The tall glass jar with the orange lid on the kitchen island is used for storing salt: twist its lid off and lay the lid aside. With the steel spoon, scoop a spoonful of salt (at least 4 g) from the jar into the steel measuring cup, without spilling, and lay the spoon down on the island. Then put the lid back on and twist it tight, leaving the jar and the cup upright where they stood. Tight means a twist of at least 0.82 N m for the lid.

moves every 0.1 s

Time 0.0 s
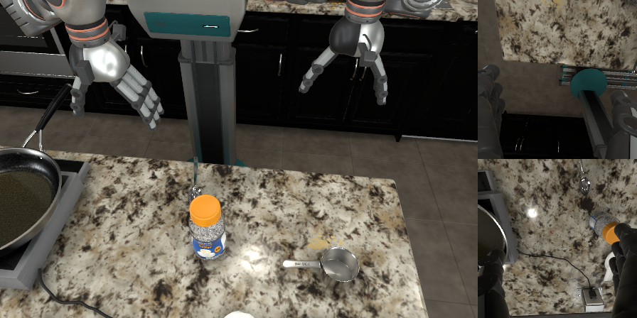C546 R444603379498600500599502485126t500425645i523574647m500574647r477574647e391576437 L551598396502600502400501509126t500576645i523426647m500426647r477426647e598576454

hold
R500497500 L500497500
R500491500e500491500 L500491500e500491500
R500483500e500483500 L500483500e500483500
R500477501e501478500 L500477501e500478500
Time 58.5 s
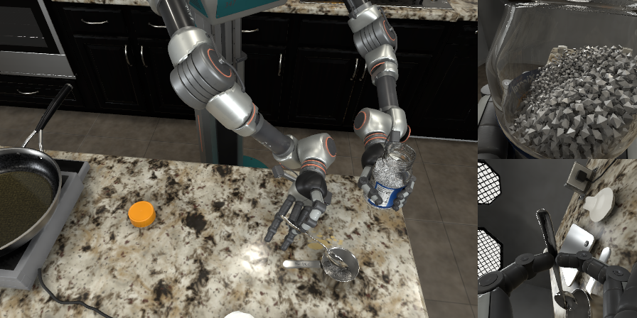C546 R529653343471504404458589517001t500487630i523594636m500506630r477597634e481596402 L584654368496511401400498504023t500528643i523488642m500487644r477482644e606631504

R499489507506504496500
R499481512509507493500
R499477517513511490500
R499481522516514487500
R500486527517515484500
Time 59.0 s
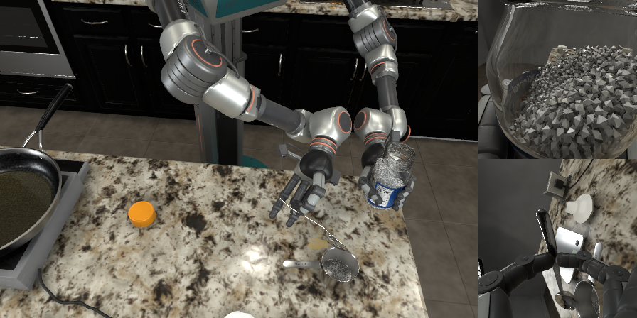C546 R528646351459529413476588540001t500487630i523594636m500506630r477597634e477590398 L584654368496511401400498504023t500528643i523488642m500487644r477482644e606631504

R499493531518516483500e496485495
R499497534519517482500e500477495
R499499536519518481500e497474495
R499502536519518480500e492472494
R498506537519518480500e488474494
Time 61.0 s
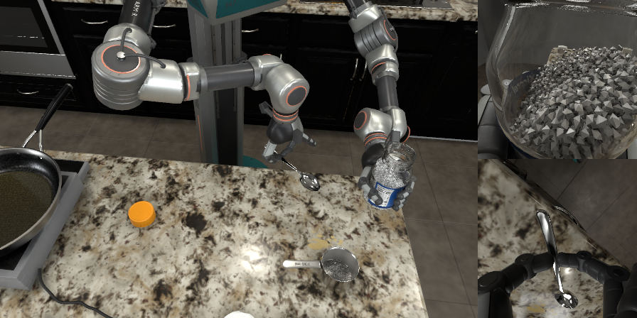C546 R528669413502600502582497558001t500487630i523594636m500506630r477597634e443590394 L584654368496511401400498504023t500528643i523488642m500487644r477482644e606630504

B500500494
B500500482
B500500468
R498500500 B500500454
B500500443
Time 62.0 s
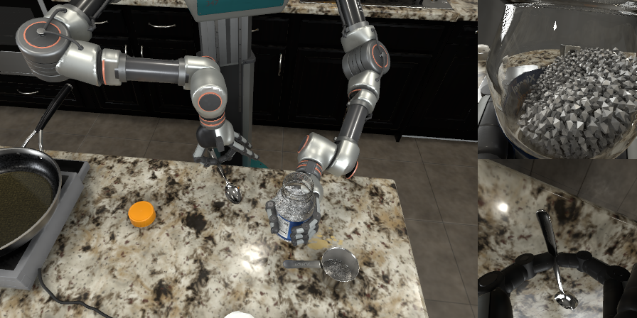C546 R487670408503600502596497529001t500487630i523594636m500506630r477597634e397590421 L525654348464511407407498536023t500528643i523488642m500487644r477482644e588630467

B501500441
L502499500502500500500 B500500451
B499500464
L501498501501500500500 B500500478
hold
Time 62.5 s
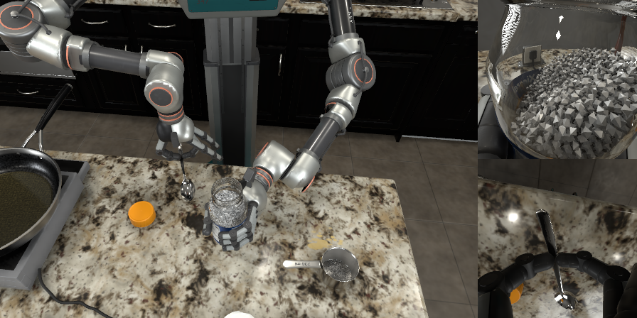C546 R462670412503600501599497510001t500487630i523594636m500506630r477597634e379591439 L488654346447511416415498553023t500528643i523488642m500487644r477482644e575631453

hold
L502499499
hold
hold
hold
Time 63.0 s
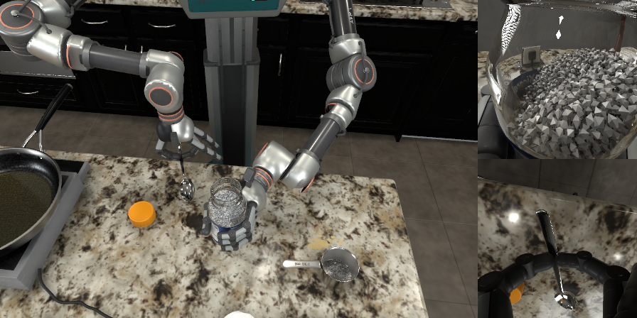C546 R463670412503600501599497510001t500487630i523594636m500506630r477597634e380590439 L489654346447511416415498553023t500528643i523488642m500487644r477482644e576630453

hold
hold
L501498501501500500500
hold
hold
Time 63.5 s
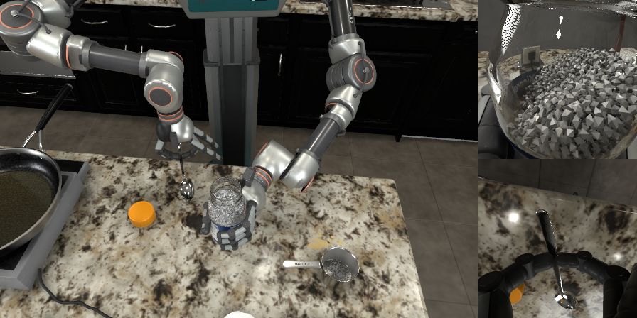C546 R463670412503600501599497510001t500487630i523594636m500506630r477597634e380590439 L488654346447511416415497553023t500528643i523488642m500487644r477482644e576631453

R500502501 L497500501
R500506501 L495503501
R500512501500501500500 L492507502501502499500
R500518501500502500500 L489511503
R500522500499502500500 L485516505501502499500
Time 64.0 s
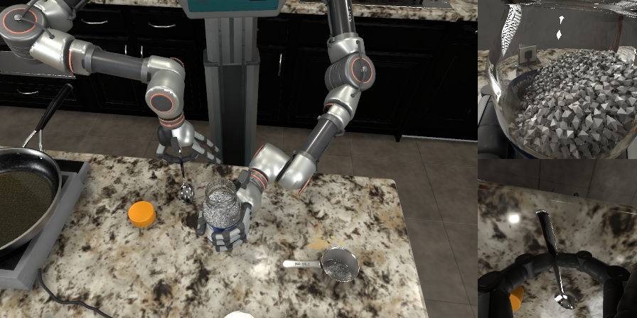C546 R463675412503600501600497508001t500487630i523594636m500506630r477597634e380593439 L485657347445511417416497555023t500528643i523488642m500487644r477482644e573629451

R501523500 L482518506501503499500
R500522501499501500500 L482517505502503499500
R500519502 L486518505502502499500
R500514501 L491516503
R500511501 L496514501
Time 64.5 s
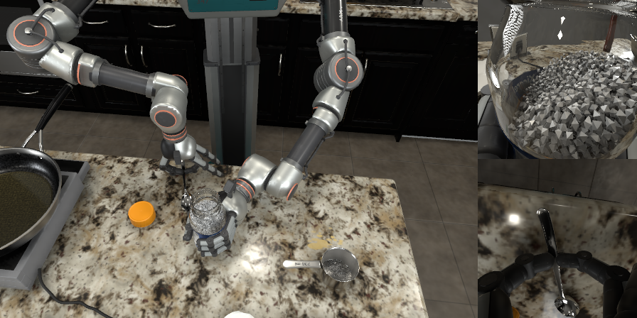C546 R463686412503600500600497506001t500487630i523594636m500506630r477597634e382600440 L477668349442511419419497558023t500528643i523488642m500487644r477482644e565627448

R500508501 L498510500
R500504501t500504497i500501499m500495497r500501499 L499508500
R500502501t500501498i500503498m500500499r500502498 L500504500
Rt500495499i500506495m500508500r500504497 L500502500
Rt500490500i500508494m500514501
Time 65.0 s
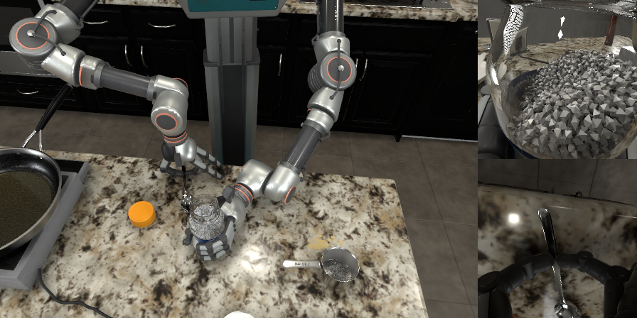C546 R463688412503600500600497506002t500487629i523596635m500507630r477596635e383601440 L476672349442511419419497558023t500528643i523488642m500487644r477482644e561626448

Rt500489500m500515501 L500499500
Rt500491501r500504496
Rt500496500m500505500r500504496
hold
hold
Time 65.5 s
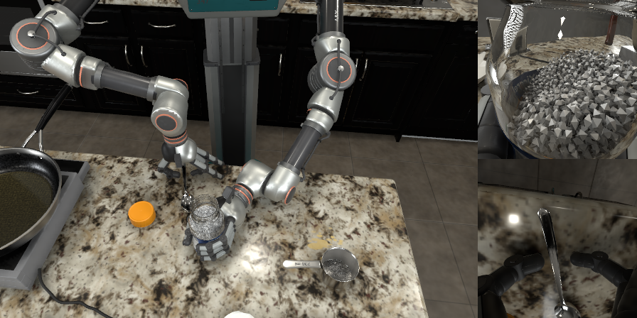C546 R463688412503600500600497506028t500476629i523603629m500522630r477598633e383601440 L476673349442511419419497558023t500528643i523488642m500487644r477482644e561626448

L500499500
hold
hold
hold
R500496501
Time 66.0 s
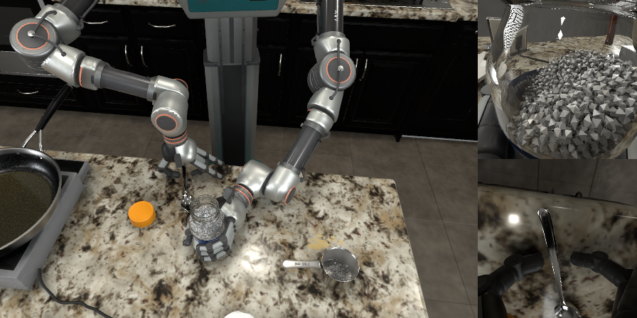C546 R463688412503600500600497506028t500476629i523603629m500522630r477598633e383601440 L476673349442511419419497558023t500528643i523488642m500487644r477482644e561626448

R499492501
R499485500500499500500
R498479498500496500500t500498500m500502500
R495478494500489500500t500492500m500508500
R491479489500481501500t500488504m500513505e497479495
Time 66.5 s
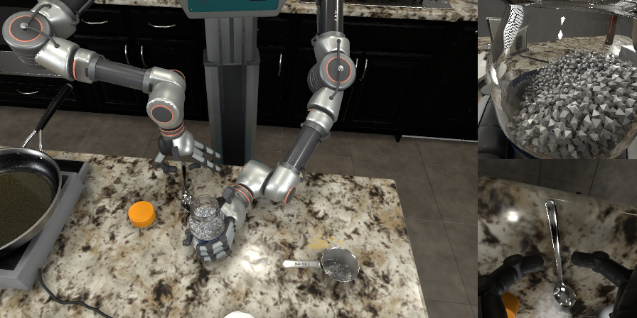C546 R461680411503600500599497515031t500475629i523603629m500524631r477598633e381596440 L476673349442511419419497558023t500528643i523488642m500487644r477482644e561626448

R489481484500474501500t500485509m500517512
R488482481500470501500t500482515m500514513
R486483480500469501500t500482512m500515510
R485483480500469501500t500481508m500519506
R484485480499469501500t500479503m500520503
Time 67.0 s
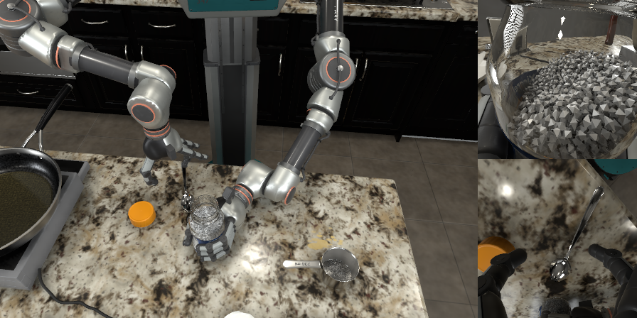C546 R453670400501600501577498564079t500451644i523603629m500548645r477598633e379586438 L476673349442511419419497558023t500528643i523488642m500487644r477482644e560626448

R483488479499468501500m500515501
R483490478499468501500t500490500
R483492477499469501500e500489498
R483495476499469501500e502490497
R483497476498469500500
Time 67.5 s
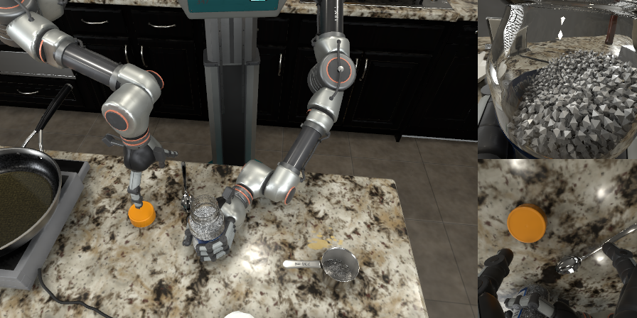C546 R443666387500600500527500596109t500436645i523603629m500562647r477598633e379580437 L476673349442511419419497558023t500528643i523488642m500487644r477482644e561627448

R485498479499473500500 L500498500501500499500
R487499483499478500500
R491499489499484500500
R494499493499490500500 L500498501
R497499497
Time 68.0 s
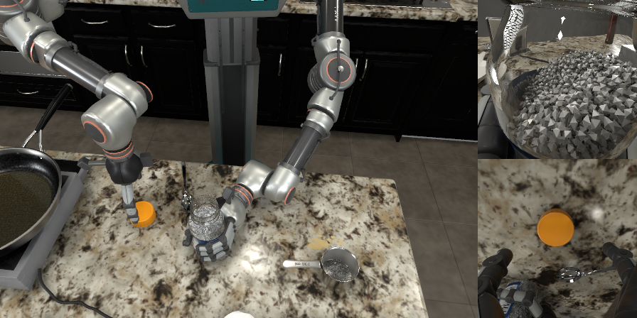C546 R437666378501600499489501599110t500435645i523603629m500562647r477598633e380580436 L476673349442511419419498558023t500528643i523488642m500487644r477482644e561627448

hold
hold
Rr500504497
Rt500498500i500495503m500503500r500499500
Rt500494501i500487510m500506501r500492506
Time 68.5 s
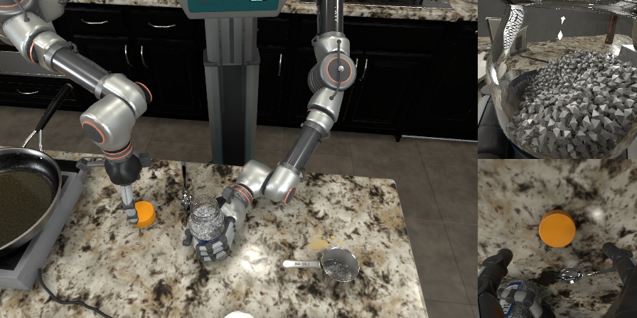C546 R437666378501600499489502599110t500435645i523603629m500563647r477600632e380580436 L476673349442511419419498558023t500528643i523488642m500487644r477482644e561627448

Rt500492501i500480514m500508501r500482512
Rt500491500i500477513m500508500r500477513
R500499501i500482509
Ri500489505
Rm500501500
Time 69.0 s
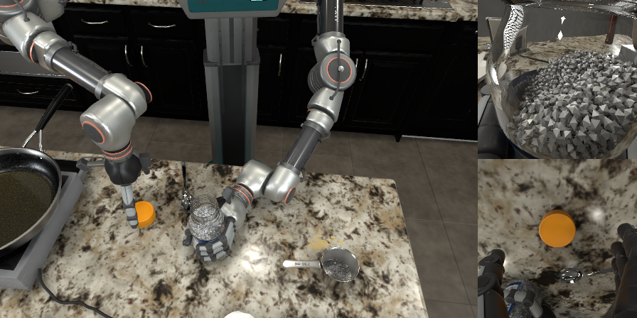C546 R437666378501600499489502599126t500425645i523576646m500573647r477576646e380580436 L476673349442511419419498558023t500528643i523488642m500487644r477482644e561627448

Rm500501500
hold
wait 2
R500502501t500505500i500495500m500495500r500494500
R500506501t500511500i500489500m500489500r500489500
R500512502t500512500i500489500m500488500r500488500
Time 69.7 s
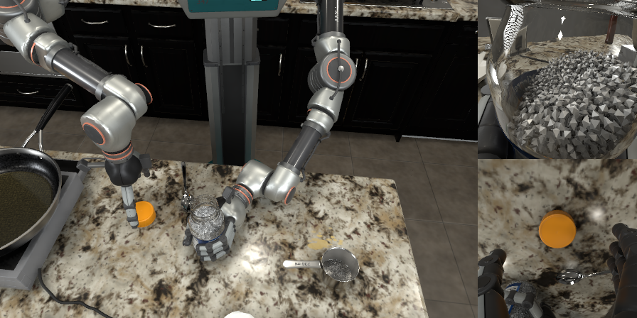C546 R437667377501600498489502599123t500429646i523569647m500569647r477569647e380580436 L476673349442511419419498558023t500528643i523488642m500487644r477482644e561627448

R499517503t500510499i500490499m500489499r500489499
R499521503t500508500i500490500m500489500r500489500
R499522502499500500500t500507500i500489500m500489500r500488500e504509499
R499521501t500506500i500495500m500495500r500494500e505507498
R500517500t500506500i500496500m500495500r500495500e504508499
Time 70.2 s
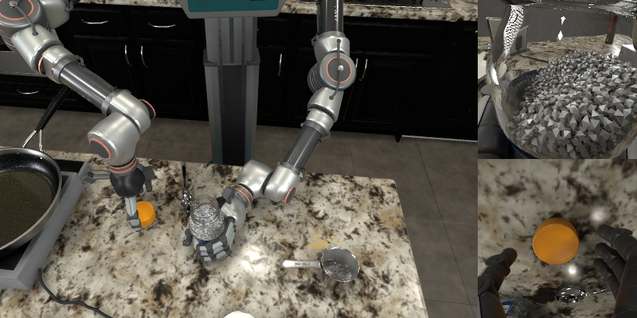C546 R436678378501600498489502599094t500441646i523554647m500553647r477552647e382585436 L476673349442511419419498558023t500528643i523488642m500487644r477482644e561626448

R500514501t500507499i500496500
R500511501t500503501m500495500r500495500
R500507501t500499500i500499500m500499500r500499500
R500504501t500502500i500499500
Rt500510500i500495500m500495500r500496500
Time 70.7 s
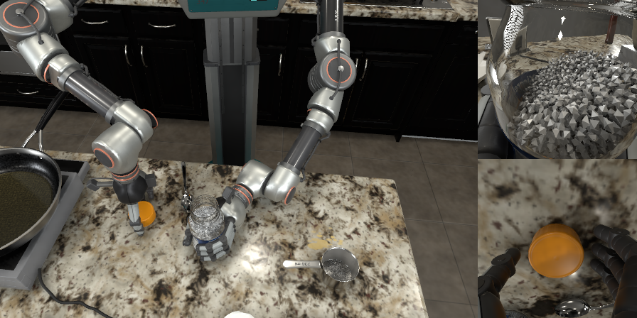C546 R436684378501600498489502599087t500445646i523551647m500549647r477549647e383588436 L476673349442511419419498558022t500528643i523488642m500487644r477482644e561626448

R500500501t500502499i500499500m500501500r500501500
Rt500505500i500498500m500497500r500496500
Rt500514499i500493500m500492500r500491500
Rt500503500i500495500m500495500r500494500
Rt500506500i500491500m500491500r500491500
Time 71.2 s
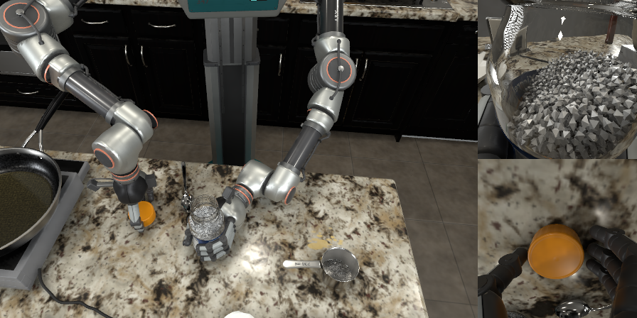C546 R436684378501600498489502599072t500455645i523545647m500544647r477543647e383588436 L476673349442511419419498558022t500528643i523488642m500487644r477482644e561626448

Rt500506500i500488500m500488500r500489500
Rt500507500i500488500m500488500r500488500
Rt500505500i500488500m500493500r500488500
Rt500506499i500498499m500497499r500498500
Rt500519496i500495498m500490498r500495498
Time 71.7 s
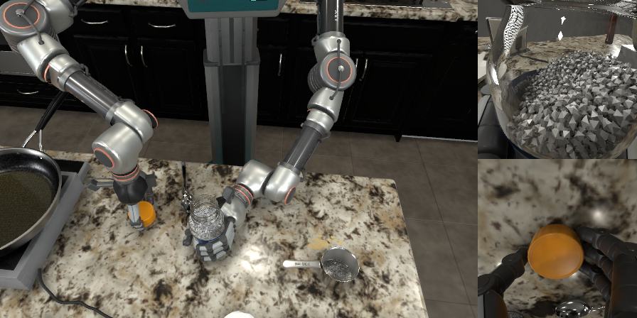C546 R436684378501600498489502599062t500458646i523531647m500537647r477530647e383588436 L476673349442511419419498558022t500528643i523488642m500488644r477482644e561626448

Rt500531492i500490497m500483497r500490497
Rt500533491i500488497m500480496r500486496
Rt500533490i500485497m500475495r500482496
hold
hold
